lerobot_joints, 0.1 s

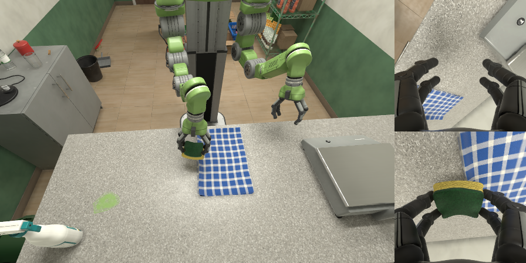R joints -9 33 38 62 101 162 35, 654 -131 100, 27 -6 -96, 21 98 0, 75, tips 18 -48 146, 18 43 147, -18 41 147, -18 -43 147. L joints 11 -9 86 61 115 154 -37, 549 292 132, 39 8 -92, 70 62 35, 74, tips 19 45 147, 18 -45 147, -18 -45 147, -18 45 147. Torso joints 650. Camera 1028 -150 741, -58 5 -81, 8 100 0
{"right_j1.pos": -9.1, "right_j2.pos": 32.7, "right_j3.pos": 37.6, "right_j4.pos": 62.4, "right_j5.pos": 101.4, "right_j6.pos": 161.6, "right_j7.pos": 35.5, "right_grip.pos": 59, "right_thumb_x.pos": 18.1, "right_thumb_y.pos": -47.9, "right_thumb_z.pos": 146.3, "right_index_x.pos": 18.4, "right_index_y.pos": 42.9, "right_index_z.pos": 147.1, "right_middle_x.pos": -18.4, "right_middle_y.pos": 41.3, "right_middle_z.pos": 146.7, "right_ring_x.pos": -18.4, "right_ring_y.pos": -43.1, "right_ring_z.pos": 146.9, "left_j1.pos": 11.3, "left_j2.pos": -8.6, "left_j3.pos": 85.8, "left_j4.pos": 61.5, "left_j5.pos": 114.6, "left_j6.pos": 154.0, "left_j7.pos": -36.9, "left_grip.pos": 59, "left_thumb_x.pos": 18.6, "left_thumb_y.pos": 45.1, "left_thumb_z.pos": 146.9, "left_index_x.pos": 18.4, "left_index_y.pos": -45.3, "left_index_z.pos": 146.8, "left_middle_x.pos": -18.4, "left_middle_y.pos": -45.4, "left_middle_z.pos": 146.6, "left_ring_x.pos": -18.4, "left_ring_y.pos": 45.1, "left_ring_z.pos": 146.7, "t1.pos": 650.5}

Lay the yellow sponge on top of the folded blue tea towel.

{"right_j1.pos": -15.0, "right_j2.pos": 37.2, "right_j3.pos": 27.8, "right_j4.pos": 66.4, "right_j5.pos": 107.2, "right_j6.pos": 155.3, "right_j7.pos": 41.8, "right_grip.pos": 47, "right_thumb_x.pos": 18.1, "right_thumb_y.pos": -45.0, "right_thumb_z.pos": 146.4, "right_index_x.pos": 18.4, "right_index_y.pos": 37.7, "right_index_z.pos": 146.7, "right_middle_x.pos": -18.4, "right_middle_y.pos": 37.3, "right_middle_z.pos": 146.4, "right_ring_x.pos": -18.4, "right_ring_y.pos": -38.9, "right_ring_z.pos": 146.8, "left_j1.pos": 11.3, "left_j2.pos": -8.5, "left_j3.pos": 85.6, "left_j4.pos": 61.6, "left_j5.pos": 114.7, "left_j6.pos": 153.9, "left_j7.pos": -36.9, "left_grip.pos": 59, "left_thumb_x.pos": 18.6, "left_thumb_y.pos": 45.3, "left_thumb_z.pos": 146.9, "left_index_x.pos": 18.4, "left_index_y.pos": -45.6, "left_index_z.pos": 146.9, "left_middle_x.pos": -18.4, "left_middle_y.pos": -45.7, "left_middle_z.pos": 146.6, "left_ring_x.pos": -18.4, "left_ring_y.pos": 45.4, "left_ring_z.pos": 146.7, "t1.pos": 650.0}
